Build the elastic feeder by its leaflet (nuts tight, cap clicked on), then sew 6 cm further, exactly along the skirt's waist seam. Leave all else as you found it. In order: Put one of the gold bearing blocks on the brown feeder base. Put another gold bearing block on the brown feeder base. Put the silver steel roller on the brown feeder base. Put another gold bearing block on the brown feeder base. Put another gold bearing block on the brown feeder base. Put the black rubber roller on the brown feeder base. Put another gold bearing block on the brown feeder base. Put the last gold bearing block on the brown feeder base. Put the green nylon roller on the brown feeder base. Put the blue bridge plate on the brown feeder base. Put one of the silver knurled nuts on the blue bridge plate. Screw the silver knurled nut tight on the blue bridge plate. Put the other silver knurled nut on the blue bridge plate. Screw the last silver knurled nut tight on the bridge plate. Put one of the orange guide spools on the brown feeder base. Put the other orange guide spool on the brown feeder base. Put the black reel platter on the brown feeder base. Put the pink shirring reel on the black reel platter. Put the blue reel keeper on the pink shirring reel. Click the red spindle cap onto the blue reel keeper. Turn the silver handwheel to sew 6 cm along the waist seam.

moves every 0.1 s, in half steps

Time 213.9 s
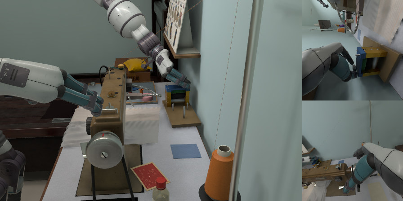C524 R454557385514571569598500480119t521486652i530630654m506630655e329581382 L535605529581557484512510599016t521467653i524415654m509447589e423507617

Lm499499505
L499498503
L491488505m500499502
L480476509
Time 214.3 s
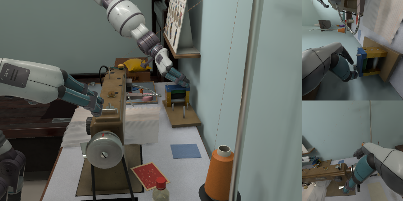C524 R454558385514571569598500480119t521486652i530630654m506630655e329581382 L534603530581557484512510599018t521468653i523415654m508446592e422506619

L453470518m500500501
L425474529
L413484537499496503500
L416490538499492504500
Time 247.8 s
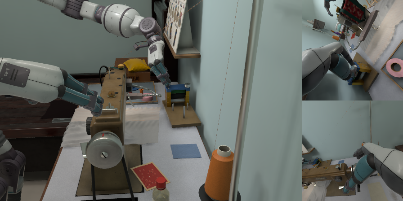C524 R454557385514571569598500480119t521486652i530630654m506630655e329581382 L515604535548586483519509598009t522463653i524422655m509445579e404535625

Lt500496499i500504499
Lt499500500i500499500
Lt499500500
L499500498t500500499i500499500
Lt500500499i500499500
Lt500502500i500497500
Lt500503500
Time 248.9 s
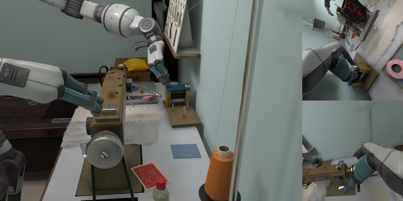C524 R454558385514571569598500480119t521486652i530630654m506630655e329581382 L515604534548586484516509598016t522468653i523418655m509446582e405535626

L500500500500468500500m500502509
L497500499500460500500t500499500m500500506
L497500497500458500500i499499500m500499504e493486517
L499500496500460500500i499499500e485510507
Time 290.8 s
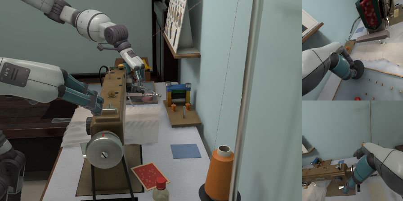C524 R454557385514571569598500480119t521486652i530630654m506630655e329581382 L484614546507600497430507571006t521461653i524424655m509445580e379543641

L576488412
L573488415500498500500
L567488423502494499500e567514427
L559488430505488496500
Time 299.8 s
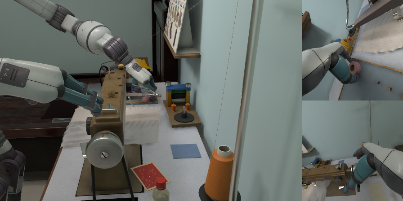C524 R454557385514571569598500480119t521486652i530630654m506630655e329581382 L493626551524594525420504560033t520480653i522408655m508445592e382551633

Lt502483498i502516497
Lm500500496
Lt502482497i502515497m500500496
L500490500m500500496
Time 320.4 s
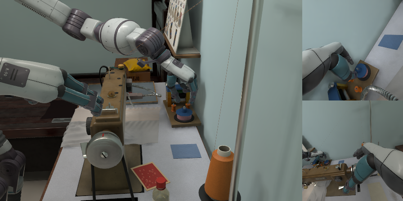C524 R454557385514571569598500480119t521486652i530630654m506630655e329581382 L530610501514598513409508540017t521468653i523416655m509446593e416552584

L474462504
L453444509
L431436514
L419448529
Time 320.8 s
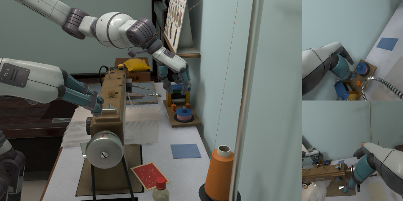C524 R454557385514571569598500480119t521486652i530630654m506630655e329581382 L521599503515598513409508540017t521468653i523415655m509446593e413552593

L415472547t500498500i500502500e457502580
L413502569499498503500i500503500e444504590
L416520585e431504597
L418534595e423502597
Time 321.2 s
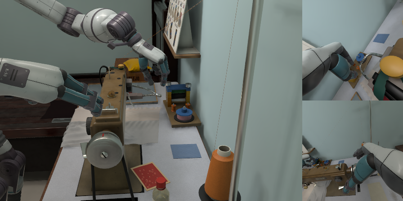C524 R454557385514571569598500480119t521486652i530630654m506630655e329581382 L502597516515598512409509540014t522467654i523418655m509446593e401553612

L421540598500498500500e418496595
L425544603
L425544605
L426542607
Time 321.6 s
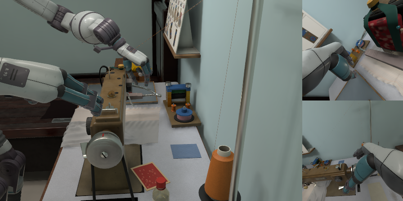C524 R454557385514571569598500480119t521486652i530630654m506630655e329581382 L485606539515598512408510539014t522466654i523418655m509446593e382551633

L428538608
L441538608e421450579
L455542607e433448566
L477542590e452460545
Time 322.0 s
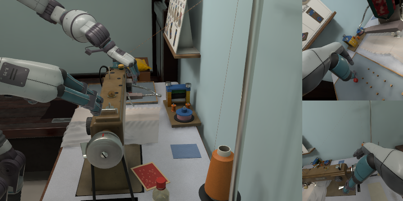C524 R454557385514571569598500480119t521486652i530630654m506630655e329581382 L472614562516598512408510539014t522466654i523418655m509446593e364542650

L496538565
L508524535
hold
hold
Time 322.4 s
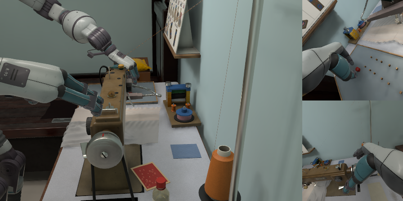C524 R454558385514571569598500480119t521486652i530630654m506630655e329581382 L472620571515598512408509539014t522466654i523418655m509446593e361539653

L499498498
hold
hold
L502516499
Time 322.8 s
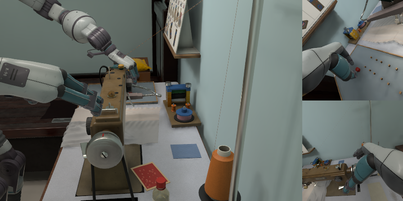C524 R454557385514571569598500480119t521486652i530630654m506630655e329581382 L472620571515598512408509539014t522466654i523418655m509446593e361539653

L504532499
L503536497
L504530499
L500518500
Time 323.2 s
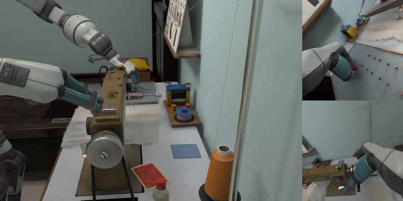C524 R454557385514571569598500480119t521486652i530630654m506630655e329581382 L473626571515598512408509539015t521467653i523418655m509446593e361542651

Lt500499500
Lt500497500i500505500
Lt501496500i501506500
Lt501495500i501507500
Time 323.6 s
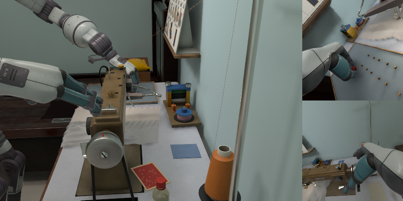C524 R454558385514571569598500480119t521486652i530630654m506630655e329581382 L473626571514598512408509539011t520465653i523422655m509446593e361542651

Lt501495500i501507500
L503510501t501494500i501506500
Lt501493500i501507500
Lt501495499i500503499
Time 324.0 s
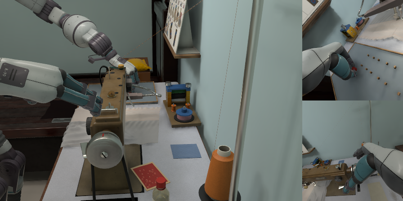C524 R454557385514571569598500480119t521486652i530630654m506630655e329581382 L473626571514598512408508539006t520464654i524428656m509446593e361542651

Lt502491497i501507497m500500498
Lt502487496i501510496m500501496
hold
Lt502486497m500500496
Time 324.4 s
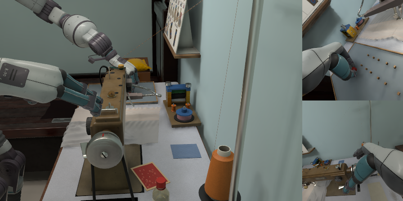C524 R454557385514571569598500480119t521486652i530630654m506630655e329581382 L472626571514598513408508539005t520463653i524430655m509446589e361542651

Li502509497m500500496
Lm500500496
Lm500500496
hold
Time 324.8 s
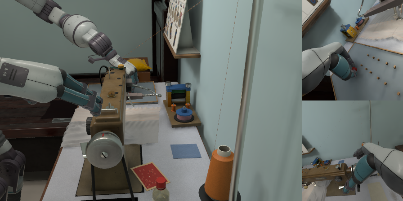C524 R454557385514571569598500480119t521486652i530630654m506630655e329581382 L472626571514598513408508539005t520463654i525430655m509446584e361542651

L504502499t503486497i501509497m500500496
L505488496
L510460480
L515432457t502491498i501507498m500499498
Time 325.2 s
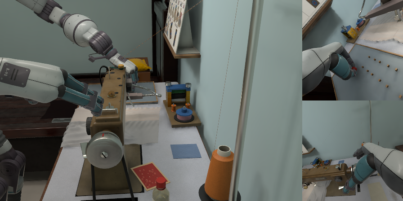C524 R454557385514571569598500480119t521486652i530630654m506630655e329581382 L474622569515598512408509539004t521462653i525429655m509446580e362542651

L522418434t502492498m500498499e545500483
L529414421t501494499i500505499m500499500
L533412415m500500502
L537410414i500507498
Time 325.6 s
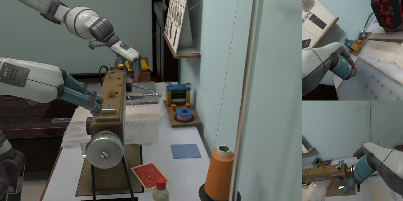C524 R454557385514571569598500480119t521486652i530630654m506630655e329581382 L480604553515598512408509539005t521462654i524428656m509445580e373544645

L535414415501500502500i501507498m500500502
L531416416e577502445
L533426415i501506498m500500501
L541442415
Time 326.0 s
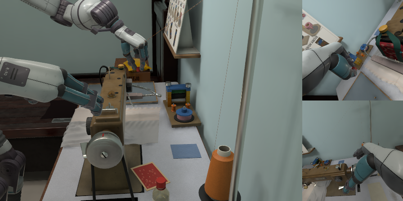C524 R454557385514571569598500480119t521486652i530630654m506630655e330581382 L487585534515598512408509539005t521462654i524428656m509445582e389545632

L551470413501502502500
L563494416
L572520419t501493498
L578540424t501492498i501507498e553516411
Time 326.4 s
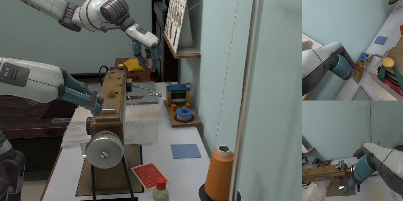C524 R454557385514571569598500480119t521486652i530630654m506630655e329581382 L500583516513598513408507539005t521462654i524428655m509445582e404548613

L580556429t501491497i501509497m500500498e545514413
L582566437i501510497e537514414
L585574451t502490497i502511496m500499497e532512418
L590576466t502488497i502512496e529508423
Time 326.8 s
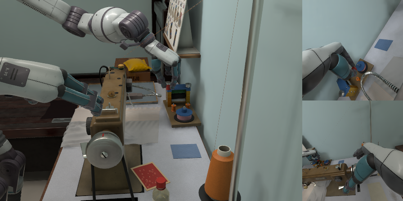C524 R454557385514571569598500480119t521486652i530630654m506630655e329581382 L518597501512598513408506539005t521462653i524429655m509444580e414550594

L580570482e523506436
L556558492t501488497e512506454
L532538500
L511516503
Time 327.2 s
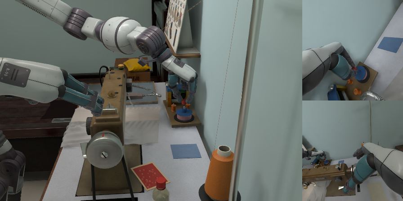C524 R454557385514571569598500480119t521486652i530630654m506630655e329581382 L531609498513598513408507539005t521461653i524429655m509444579e418551582

L501506504
Lt501490498i501509497
Lt501493498i501506498
L501504502t501494499i501505499m500501501
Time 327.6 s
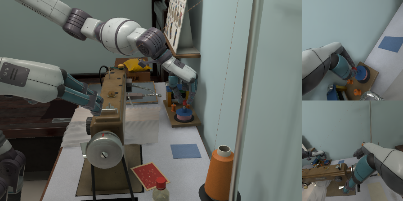C524 R454557385514571569598500480119t521486652i530630654m506630655e329581382 L531609498514598512408508540005t521462653i524429655m509444579e417551582

L499506504m500501502
L499508504499500503500m500501503
L499510503
L499510503
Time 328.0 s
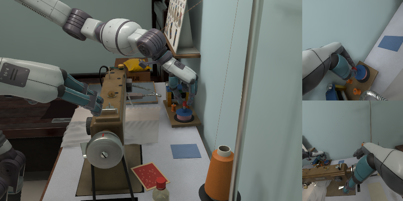C524 R454557385514571569598500480119t521486652i530630654m506630655e329581382 L531611499513598512408507539005t521462653i524428656m509445582e417552582

L499512503
L498510501
L500512500
L500510500501498502500
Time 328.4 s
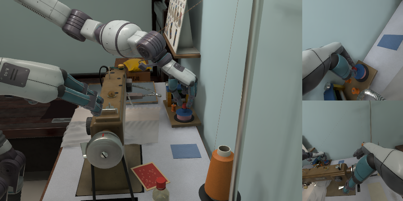C524 R454557385514571569598500480119t521486652i530630654m506630655e329581382 L531613499513598512408507540005t521462653i524428656m509445582e417553582

hold
L500504500500500500500t501493498i501507497
Lt501494499i501507498
Lt501493498i501507498m500500499
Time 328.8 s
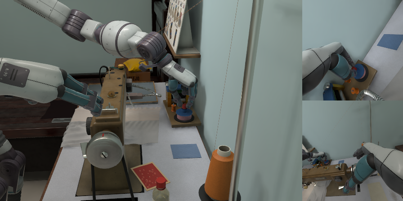C524 R454557385514571569598500480119t521486652i530630654m506630655e329581382 L531613499512599512408507539005t521462653i524429655m509445582e417553582

L500504500t501489497i501511496
L500510500t501485496i502515495m500499498
L500516500t502483495i503516494
L500518500i503517494m500500498
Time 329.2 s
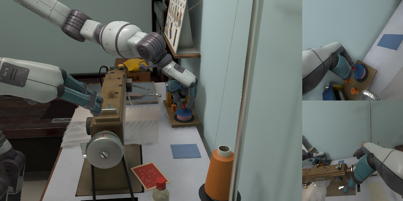C524 R454557385514571569598500480119t521486652i530630654m506630655e329581382 L531614499513598512408507539004t520461653i524430655m509444580e417553581

L501518502t503483495
L501518502m500500499
hold
hold
L503512501
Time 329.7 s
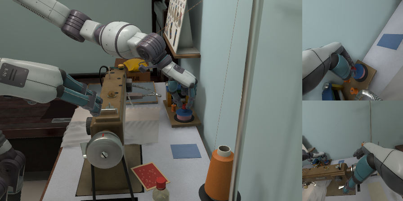C524 R454558385514571569598500480119t521486652i530630654m506630655e329581382 L531614499513598512408507539004t520461653i524430655m509444579e416553581

L503506503
L501502504
L501498504
L501498502
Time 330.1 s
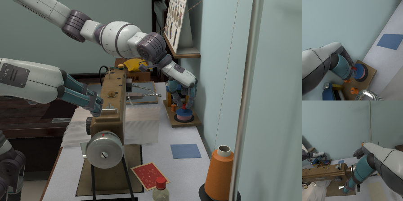C524 R454558385514571569598500480119t521486652i530630654m506630655e329581382 L531614499512599512408507539004t520461653i525429655m509444579e417553582

L501498502
hold
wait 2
Rt522511503i501509497m500504500
Rt559547496i503525488m500520496
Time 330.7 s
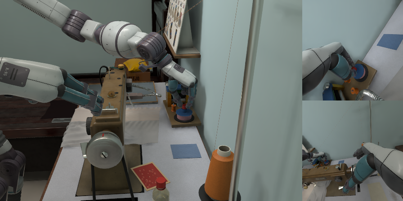C524 R454557385514571569598500480119t527488653i530632653m506631655e329581382 L531614499512599512408507539004t521461653i525430655m509444579e417553582

Rt572583475i505534479m500536489
Rt544605450i506537470m500546478
Rt493595445i505522479m501532480
Rt472559465m501515488
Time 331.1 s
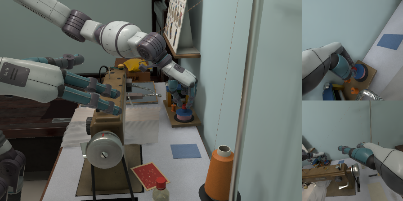C524 R454557385514571569598500480055t597602607i537674623m506681635e330581382 L531614499512599512408507539004t521461653i525430655m509444579e416553582

Rt482521488i501503496m500509491
Rt494502502i501497504m500495505
Rt495490513i502487514m500438527
Rt485483518i502470524m501378503
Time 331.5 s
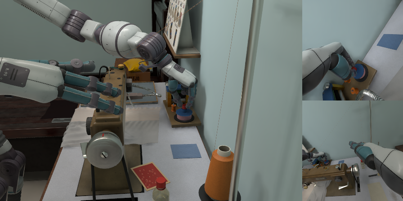C524 R454557385514571569598500480027t576621600i539671627m506666645e329581382 L531614499512599512408507539004t521461653i525430655m509444579e416553582

Rt474478517i502468522m501384448
Rt473484510i501478513m500435431
Rt484490503i500488505m500485453
Ri500495502
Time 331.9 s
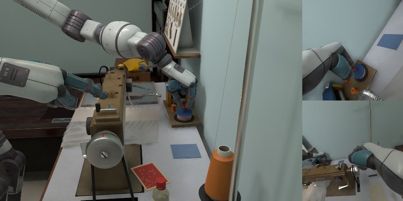C524 R454557385514571569598500480000t546600617i540638649m507549588e329581382 L531614499512599512408507539004t521461653i525429655m509444579e416553582

Rt499496502m500501493
Rt500497501 Lt503487497i502512496
R499504498 Lt501496499i501504499
R497512492504498499500t499499499 L501496502t500501500i500499500
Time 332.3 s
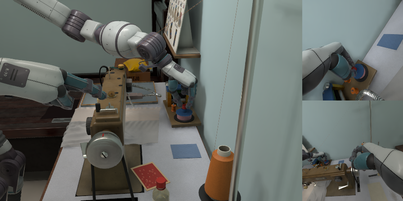C524 R454558384514571569598500480000t545596618i540636649m507550581e329581382 L531614499512599512408507539005t521462653i525429655m509444579e416553582

R491538478520494496500 L495478504
R486562463536490494500 L488456508t500501500
R483574449549486494500 L473426513i500500499e502480544
R487574441555482494500 L459406518t500504500i499493500m500501506e499474555
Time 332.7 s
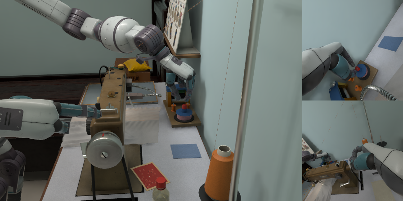C524 R451568378511552585599500487000t544596617i541636649m507550581e329584387 L528605501513598512408507539006t521463653i525428655m509444579e416551587

R498574444559482495500 L452392520t500507500i498490500m500501508e497472556
R509574451558482498500 L448394521t500505500i498491500m500501505e497472554
R517574475552482499500 L447412524499498504500m500500503
R522568501547484501500 L446434528t500496500i500503500m500500507
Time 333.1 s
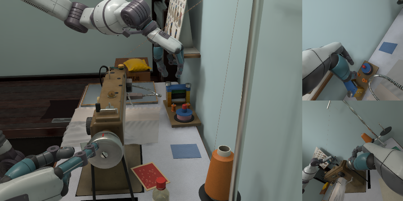C524 R452582368499510599600499501000t544596617i541636649m507550581e342583389 L517582506513598512408508538016t521468653i523418655m509446586e415546599

R516546522530488503500 L437452533497496505500t501492500i501508500
R507522534513494502500 L428468538496492506500t500489500i501510500
R498506532 L419490542494490506500t500495500i500505500
R496502525 L412510546492488507500t500496500i500504500e447512562
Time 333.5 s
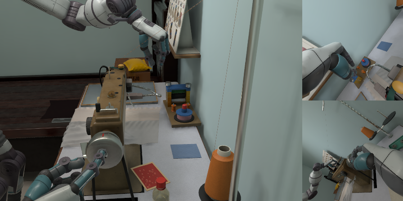C524 R453589374494495600600500506000t544596617i541636649m507550581e348585393 L502575514510599509406507534002t521459653i524427655m509446593e407546611

R498500520 L404534553490486508500t500501500i500501500e430516569
R499500517 L399550559488484508500t501496499i501505499m500500499e416522572
R499500511 L396564555487480511500t500499500i500501500m499500500e406528567
R499500504 L396570549484476509500t500499500i500501500e404528559
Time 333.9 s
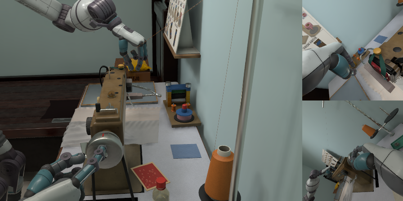C524 R453589378494495600600500506000t544596617i541636649m507550581e346586395 L480585525504600501402504521000t522457653i524430655m509446592e390551626

L399568544478468509500t500494498i501506498m500500499e398528555
L403570538470460512500t500499500i500499500m500500501e391530547
L418560525465452509500t500499500i500500499m500500501e394534531
L430550513460446505500t500497499i500503499m500500498
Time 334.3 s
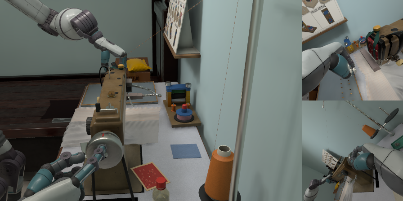C524 R453588378494495600600500506000t544596617i541636649m507550581e346586395 L459599533501598480400499492000t521455653i525431654m508446593e367558637

L434550490458446501500t501491497i501509497m500501496
L433550469463448497500t501491497i501509497
L427552444473460496500m500500496
L423558426484474497500i501505498m500500496e424570437
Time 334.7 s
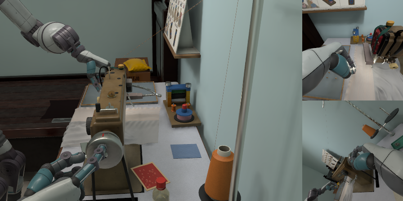C524 R453588378494495600600500506000t544596617i541636649m507550581e346586395 L445609526513589456410492457000t522451651i525435653m508446588e344571631

L425558413493488498500t501495499m500500496e444564432
L431558411i501504499m500500496e457556432
L446554433500500500500t501496499m501500496e466540448
L468540460t500504502i499494502m500500503e477522468
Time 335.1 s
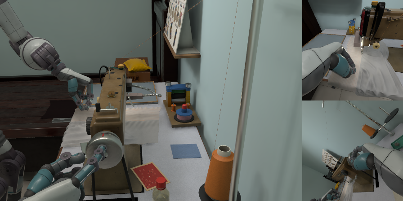C524 R453588377494495600600500506000t544596617i541636649m507550581e346586395 L430621509516587453412491453000t522451652i526435653m509446583e334583618

L484526484m500500508
hold
L500500500t500501500m500499506
hold
